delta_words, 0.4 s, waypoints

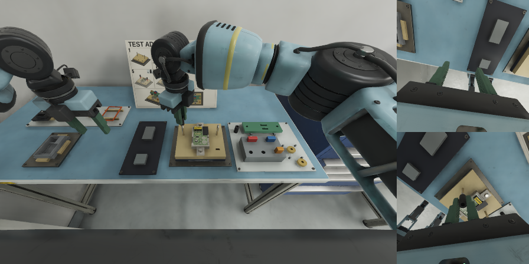R -59 322 331, 0 100 0, 49 0 87, 16. L -315 300 262, 0 100 0, 100 0 1, 62. Base. Head 0 50. Camera 1302, 0 77 64, 100 0 0

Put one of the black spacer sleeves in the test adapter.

R down 12 tipaway 0 close 16 L right 0 tipaway 0 B500500500 E500499
